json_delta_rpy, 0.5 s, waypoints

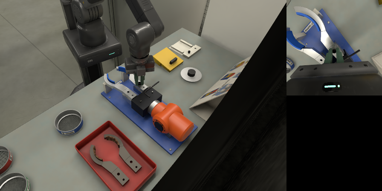R 530 30 96, 0 0 -100, 34 94 0, 12. Base. Camera 1059 -277 723, -55 34 -76, 51 86 2

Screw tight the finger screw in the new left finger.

{"arm": {"position": {"x": 0.9, "y": -0.3, "z": 5.1}, "rotation": {"roll": 0.0, "pitch": 0.0, "yaw": 1.5}, "grip": 0.22}}
